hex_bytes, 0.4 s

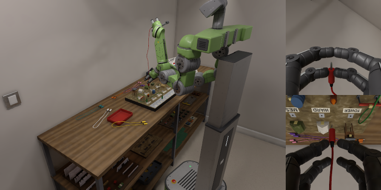R 42 726 1655, -50 78 38, -57 2 -82, 12, tips 18 -14 146, 18 14 146, -18 13 147, -18 -11 147. L 114 238 1661, 3 -8 100, 51 86 6, 0, tips 18 6 132, 18 -5 132, -18 -14 129, -18 8 129. Base. Camera 921, 0 47 89, 100 0 0

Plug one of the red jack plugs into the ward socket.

800800800800800800FFF80083F8008007BA8018007B880180082B7F4800800800800800800FFF800800800800800800800800800800800800800800800
